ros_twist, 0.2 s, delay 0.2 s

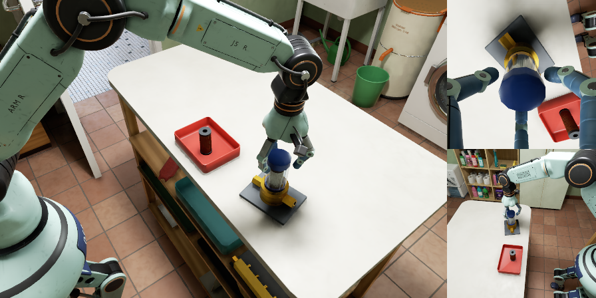R 528 -202 149, -1 0 -100, -62 79 1, 64, tips 0 -40 146, 35 20 146, -35 20 147. Camera 137 -587 720, 37 60 -71, 85 -53 -1

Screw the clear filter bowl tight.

twist: {linear: {x: 0.000, y: 0.000, z: 0.000}, angular: {x: 0.00, y: 0.00, z: -0.17}}
gripper: {position: 0.054}
thumb: {thumb_x: 0.000, thumb_y: 0.008, thumb_z: 0.000}
index: {index_x: -0.006, index_y: -0.003, index_z: 0.000}
middle: {middle_x: 0.007, middle_y: -0.006, middle_z: 0.000}
